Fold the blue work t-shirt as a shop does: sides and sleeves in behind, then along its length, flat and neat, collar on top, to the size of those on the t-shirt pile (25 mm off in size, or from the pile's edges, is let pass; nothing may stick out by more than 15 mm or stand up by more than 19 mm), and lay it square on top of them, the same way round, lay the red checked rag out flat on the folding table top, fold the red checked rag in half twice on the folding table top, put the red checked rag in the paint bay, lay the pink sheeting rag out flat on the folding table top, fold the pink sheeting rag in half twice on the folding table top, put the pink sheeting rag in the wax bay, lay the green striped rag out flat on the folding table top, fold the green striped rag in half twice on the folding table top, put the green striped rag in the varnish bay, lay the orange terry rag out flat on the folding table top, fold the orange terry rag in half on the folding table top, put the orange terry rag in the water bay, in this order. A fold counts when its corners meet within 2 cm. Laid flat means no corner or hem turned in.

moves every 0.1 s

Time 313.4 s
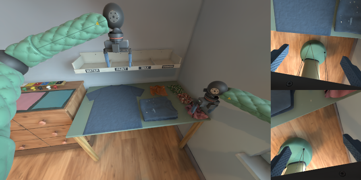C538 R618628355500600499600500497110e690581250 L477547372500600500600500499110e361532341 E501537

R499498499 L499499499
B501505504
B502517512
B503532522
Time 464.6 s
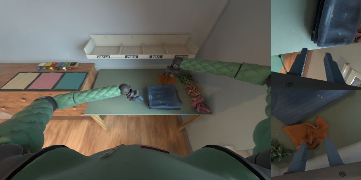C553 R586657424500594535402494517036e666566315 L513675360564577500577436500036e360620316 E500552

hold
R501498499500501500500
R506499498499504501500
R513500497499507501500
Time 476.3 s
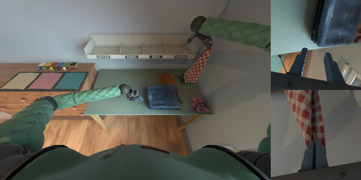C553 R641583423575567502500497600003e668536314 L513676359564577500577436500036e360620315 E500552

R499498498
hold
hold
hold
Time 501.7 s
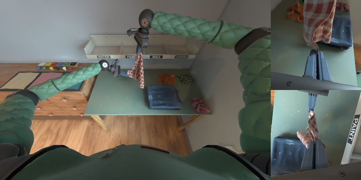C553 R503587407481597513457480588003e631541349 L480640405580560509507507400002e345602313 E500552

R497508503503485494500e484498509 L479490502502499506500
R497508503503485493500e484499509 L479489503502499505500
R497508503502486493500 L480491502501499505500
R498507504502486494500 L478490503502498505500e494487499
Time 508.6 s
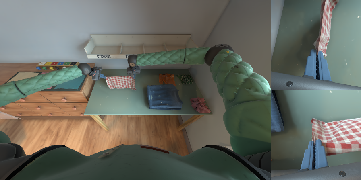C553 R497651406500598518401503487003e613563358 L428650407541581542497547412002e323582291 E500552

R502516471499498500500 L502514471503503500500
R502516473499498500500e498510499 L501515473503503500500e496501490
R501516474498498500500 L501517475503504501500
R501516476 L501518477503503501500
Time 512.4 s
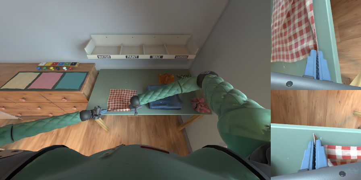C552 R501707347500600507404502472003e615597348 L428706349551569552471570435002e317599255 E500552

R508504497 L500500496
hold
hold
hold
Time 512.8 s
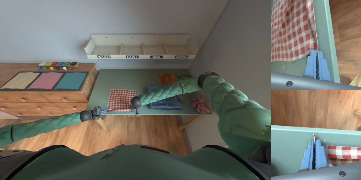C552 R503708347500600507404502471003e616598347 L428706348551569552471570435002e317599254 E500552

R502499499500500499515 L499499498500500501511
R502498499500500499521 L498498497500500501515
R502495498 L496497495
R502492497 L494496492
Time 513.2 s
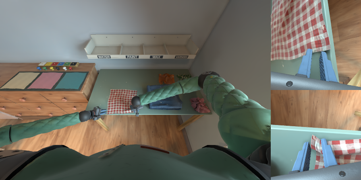C552 R503707347500600507404503471024e616597347 L426706347551569552471570435017e317598254 E500552

R503488495 L491495489
R504484495 L489494487500500500503
R506484497500502500500 L491494490498498500500
R506484498500505501505 L492494494497496499500
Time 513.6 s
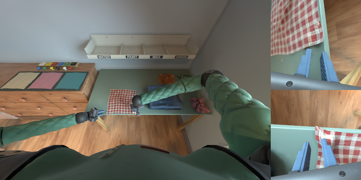C552 R505701345500600507404502474024e619594347 L422703343550570551472569433020e314593251 E500552

R506485499500509501500 L496495496494493499500
R506486501500512501500 L498495497491489498500
R507486502500513501497 L498494498490488498500
R507486503500513501500 L498494498490488498504
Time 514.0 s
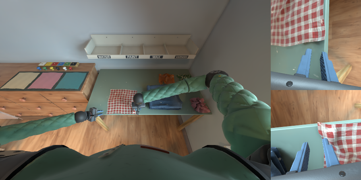C552 R507695346500600507400501491029e624593345 L420702342544575549486560421020e313591250 E500552

R507485505501514501500 L498493498490488498500
R508485506501514501500 L499493497490489498500
R509484507500513501500 L499492498490489498500
R509483509500513501500e508493498 L499492498490488498500
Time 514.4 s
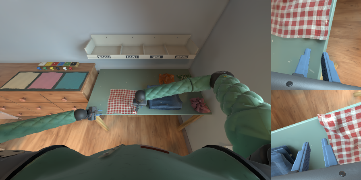C552 R510688349500600508401499512026e629592343 L419699342538581544503547412024e313589251 E500552

R510484511501514501500e508493498 L499492498490488499500
R510484512501514501503 L499492498490488499500
R510484512500514501500 L500491498490488498500
R510483514500514501500 L500491498490488498500
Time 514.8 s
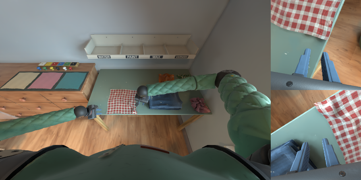C552 R514681355500600508406498533029e633589341 L418696341533587538521532408024e313588252 E500552

R510483516500513501496 L500491498490489498500
R510483516500512501500 L500491498491489498500
R509485514501511501500 L501492498492490499500
R506489510501508501500 L501494498494494499500
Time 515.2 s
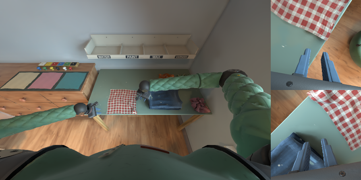C552 R518675362500600509413496549024e637586339 L418693341530590531536520409024e313588254 E500552

R504493505 L501496498497497499500
R502497501500501500500 L500498499
hold
hold
R498503499500499500503 L502498500499497501500
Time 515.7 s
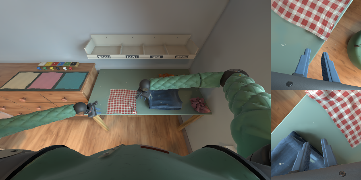C552 R518674363501600509414496551024e638586338 L418692341530591530537518409024e313587254 E500552

R496506498499499500497 L504499501498493501500
R493510497499498500500 L506500502496489501500
R491513497499497500497 L507500503494486501500
R490514496499497500500 L508501504494484501500
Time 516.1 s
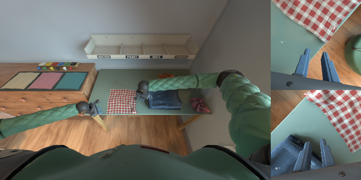C552 R515679362500600507412497548020e635589340 L420693342524593528551513415024e314592256 E500552

R490514496499498500500 L508502504494484501500
R490513496499498500500 L508503502494485501500
R491513496499497500497 L507503502494485501500
R492513496499497500507 L507503502494484501500
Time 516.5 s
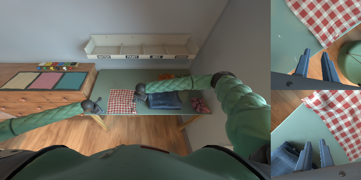C552 R510685361501600505411498545017e630593341 L423695343517595525569506428024e318601258 E500552

R492513497499498500500 L506503502494484501500
R492513497499498500500e485506506 L507504501493485501500
R493513497499498500496 L507504501493485501500
R493512497499497500500 L507505501494485501500e513519512
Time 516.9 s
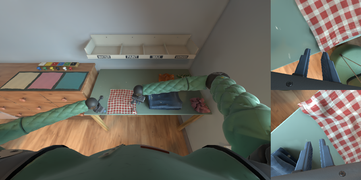C552 R506692360501600504409499542017e625596343 L426697345511598518584501446024e323609261 E500552

R494512497499497500494 L507506501494485502500e513518512
R495511498499498500500 L507505500494484502500
R495510498499498500500 L507505500494484501500
R496511498499497500500 L506506499494485501500
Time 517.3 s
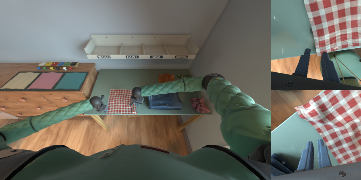C552 R504697359501600502408500538011e621599344 L428700345505599511595498468024e328616264 E500552

R496512498499497500500 L506506499494485501500
R497511498 L505505499495487501500
R497511499500499500503 L506506499496489501500
R497510499 L505507499497492502500
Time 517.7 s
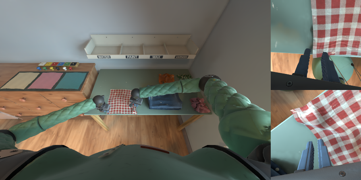C552 R502703359501600501406501535011e618602344 L430703345503600504599498488024e332622266 E500552

R496510498500500500497 L505509499498494502500
R497510498 L505510499499494502500
R498509499 L505510498499494501500
R499507499 L505507498499495501500
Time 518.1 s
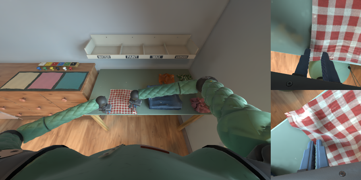C552 R500708359501600500406501535005e615605343 L432708345500600501600500497024e336626267 E500552

R499505499 L503505499499497501500
hold
hold
R501499500500500500497 L501499499
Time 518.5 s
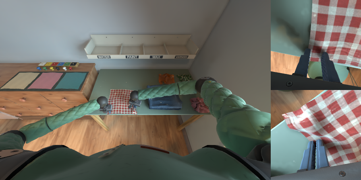C552 R500710359501600500406501535005e614605343 L433710345500600500600500500024e337628267 E500552

hold
hold
R501499499500500501507
hold
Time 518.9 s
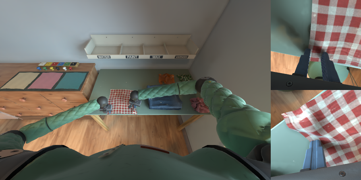C552 R500709359501600500406501535000e615605343 L433710345500600500600500500024e337628267 E500552

hold
hold
R503499501
R505499502
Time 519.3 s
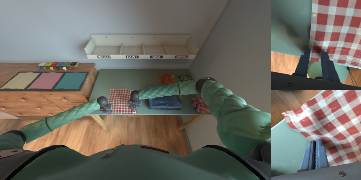C552 R501709359501600500406500535004e615605343 L433710345500600500600500500024e337628267 E500552

R506499503
R506499503
R506499503
R506499502
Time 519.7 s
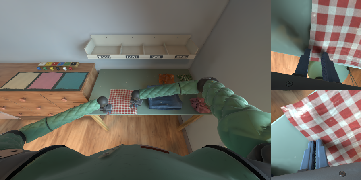C552 R503709361500600500406500535004e617605343 L433710345500600500600500500024e337628267 E500552

R504499501
hold
hold
hold
R501494499501500500504
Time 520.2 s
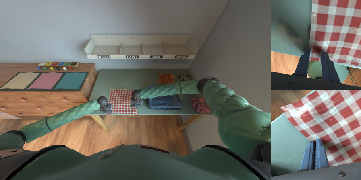C552 R503709361501600500406500535004e617604343 L433710345500600500600500500024e337628267 E500552

R501488499501500500508
R501483501500499500500
R499482503500499500503
R494482508500497500500
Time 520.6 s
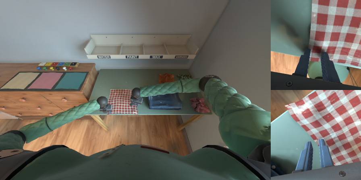C552 R503703362501600501406500534015e618601344 L433710345500600500600500500024e337628267 E500552

R488483514500495500500
R480483521500494500500
R474484526500494500505e470491518
R467485530500494500500e462492520
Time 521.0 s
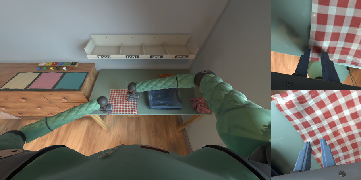C552 R493696373501600501403500526020e611597349 L433710345500600500600500500024e337628267 E500552

R463487532500494500500e457496518
R461489532500495500500e455497516
R460490531501495500504
R461493529501494500500
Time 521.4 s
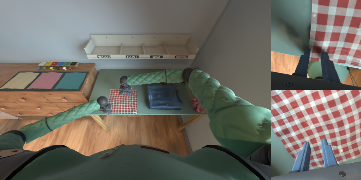C553 R476692387501600501402501517024e593595356 L433710345500600500600500500024e338628267 E500552

R465496527500495500500
R464499527500496501500
R461502527501496501500
R459505527501496500500
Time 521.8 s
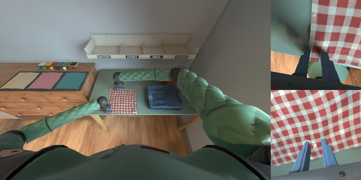C553 R459693399501600500401501511024e574596359 L433710344500600500600500500024e338628267 E500552

R459507527501496500500e440506500
R460509526501496501500e439507497
R463510524501497501500e439510493
R467511520501497500500
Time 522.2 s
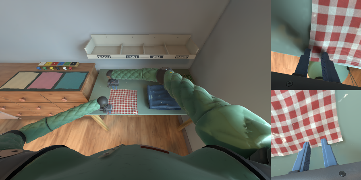C553 R442698411501600500400501505024e551598358 L434710344500600500600500500024e338628266 E500552

R472511516501496500500
R479511512
R486510507501498500500
R492508503
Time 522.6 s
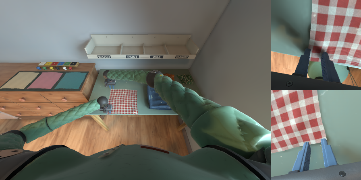C553 R433703416501600500400501501024e534601354 L434710344500600500600500500024e339628267 E500552

R497505501
R500502500
hold
hold
hold
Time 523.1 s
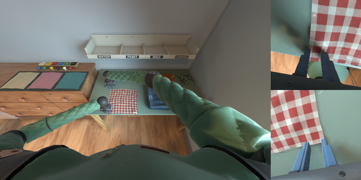C553 R432704416501600500400501501024e531602353 L434710344500600500600500500024e339628267 E500552

R501499497 L501495498
R500500496501500501500 L501491498
R500500495 L502490498
R500499496500500501500 L502490497
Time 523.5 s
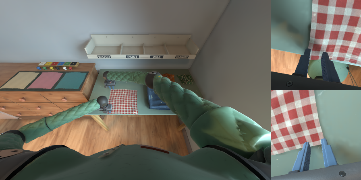C553 R432705415500600501400500501024e533603353 L434707344500600500600500500024e338627267 E500552

R500499497
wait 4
L501498499
hold
hold
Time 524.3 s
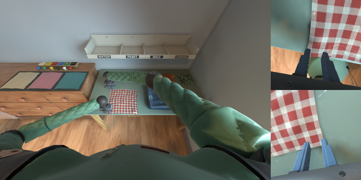C553 R432705415500600501400500501024e533603353 L434706344500600500600500500024e338627267 E500552

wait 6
R501500498 L501501499
R501503498 L500504499
R501505499 L500505499
R501505499 L501504500
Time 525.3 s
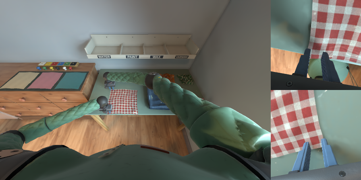C553 R432707415500600501400500501024e532604352 L434708344500600500600500500024e338627266 E500552

R501504499 L501504499
R501503499 L501504499
R501501499 L501502499
hold
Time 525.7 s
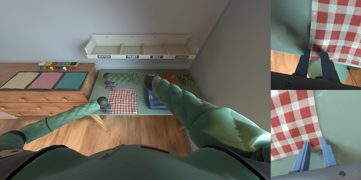C553 R432709415500600501400500501024e531605351 L434710344500600500600500500024e339628266 E500552

hold
hold
R502499499500500500493 L502499499500500500493
R503499499500500500490 L503499499500500500490
R504500499 L503499499
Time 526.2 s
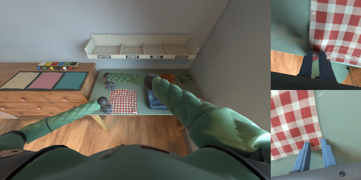C552 R432709415500600501400500501015e531605351 L435710344500600500600500500014e339629266 E500552

R504500499500500500490 L503500499500500501495
R504500499500500500494 L503500499
R504500499 L503499499500500500497
R504500499500500500497 L503499499
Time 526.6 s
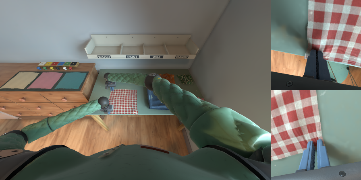C552 R433709415500600501400500501000e531605352 L436710344499600500600501500002e339629267 E500552

R504500499 L503499499
R503499498 L503499499
R504499498 L503499500
hold
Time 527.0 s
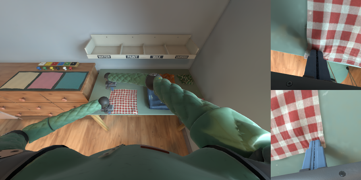C552 R434709415500600501400500501000e533605352 L437710344499600500600501500002e340630267 E500552

R502499499 L501500499
hold
hold
R501496499500500500510 L501496499
R501493499500500500520e491497498 L501493499
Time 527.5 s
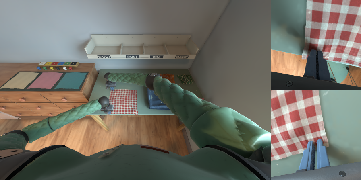C553 R434709415500600500400500501018e533605352 L437709344499600500600501500002e340630267 E500552

R501491500e491496499 L501491499
R501490500e492497498 L502491499500500500495
L502494499
L501497499
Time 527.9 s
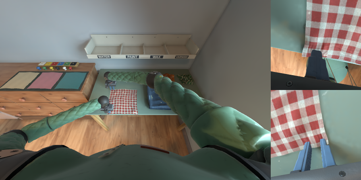C553 R434706415500600501400500501020e534603353 L437706344499600500600501500000e339629267 E500552

hold
hold
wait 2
R502498499501500501517 L500500499500500500536
R503500499501500501518 L500501500500500500538
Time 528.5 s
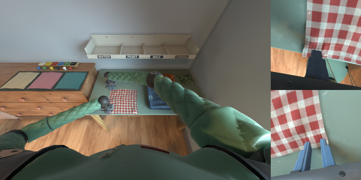C553 R434706415500600501400500501020e535603353 L437707344500600500600500500000e340629267 E500552

R503502499500500500500 L501502500
R501503499 L502503499
R500504499 L501505499
R500505499 L500506499
